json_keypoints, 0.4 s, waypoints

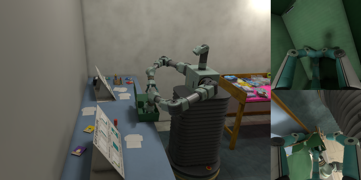R 394 -205 88, 4 60 -80, -61 64 46, 65, tips 0 -42 141, 34 20 142, -34 20 142. L 496 31 4, 20 -34 -92, -98 -10 -17, 0, tips 0 6 132, 5 -3 132, -5 -3 132. Base. Camera 789 1515 896, -12 -91 -40, -99 13 0
{"right": {"points": [390.0, -277.0, 183.8, 420.4, -231.8, 68.8, 368.4, -177.3, 107.6], "thumb": [0.0, -41.8, 141.1], "index": [34.4, 20.0, 141.8], "middle": [-34.3, 19.8, 141.6]}, "left": {"points": [472.8, 71.5, 114.8, 486.7, 29.7, 2.8, 506.2, 31.8, 6.2], "thumb": [0.0, 6.1, 132.0], "index": [5.3, -3.1, 132.0], "middle": [-5.1, -3.0, 131.7]}, "base": [0.0, 0.0, 0.000]}

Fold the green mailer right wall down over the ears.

{"right": {"points": [371.8, -273.0, 199.2, 424.9, -198.6, 109.6, 339.6, -175.7, 122.5], "thumb": [0.0, -39.9, 144.2], "index": [38.9, 22.8, 146.9], "middle": [-38.9, 22.6, 146.8]}, "left": {"points": [472.9, 72.1, 101.8, 481.1, 29.3, -10.9, 508.6, 32.2, -6.5], "thumb": [0.0, -7.1, 121.0], "index": [-13.3, 7.2, 115.2], "middle": [12.8, 7.2, 116.0]}}
